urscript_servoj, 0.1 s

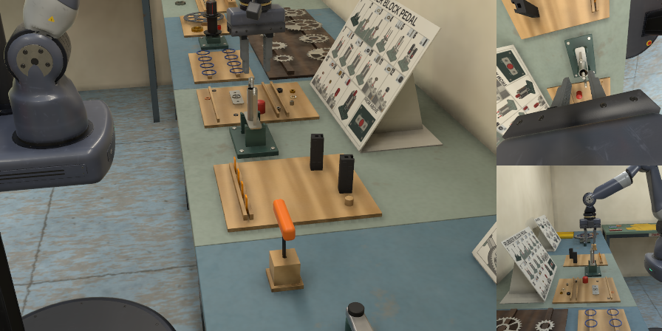R joints -1 27 89 0 64 85, 490 8 1034, 0 0 -100, -100 -9 0, 34. Torso joints 540. Base. Camera 295 -1205 1456, 13 87 -47, 99 -15 -2
servoj([-0.0138, 0.4779, 1.5457, 0.0053, 1.1177, 1.4894])
rq_move(175)
set_torso([0.540])
set_base([0.000, 0.000, 0.0000])

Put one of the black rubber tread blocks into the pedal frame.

servoj([0.0214, 0.5007, 1.5131, 0.0046, 1.1287, 1.3325])
set_base([0.000, 0.000, -0.0001])
